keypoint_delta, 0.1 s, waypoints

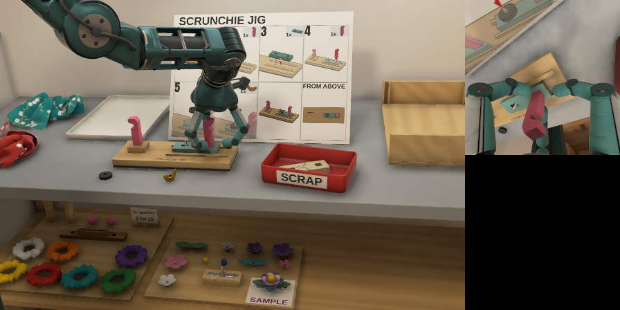R -71 504 1107, -9 100 1, 29 3 -96, 40, tips 0 -29 137, 23 13 136, -25 14 137. Camera 541, -3 43 90, 100 6 0

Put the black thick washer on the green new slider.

R500500499499499506501501498t500499501i500501500m500500500
